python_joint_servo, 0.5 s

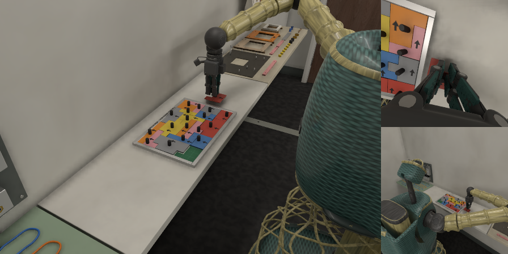R joints 124 61 54 127 99 76 -113, 577 -274 51, 0 0 -100, -11 -99 0, 12. Torso joints 505. Camera 242 836 657, 30 -76 -57, -93 -37 1
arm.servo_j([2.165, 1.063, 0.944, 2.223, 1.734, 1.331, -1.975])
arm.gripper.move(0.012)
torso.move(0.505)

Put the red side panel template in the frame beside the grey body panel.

arm.servo_j([2.164, 0.875, 1.032, 2.233, 1.828, 1.304, -1.805])
arm.gripper.move(0.007)
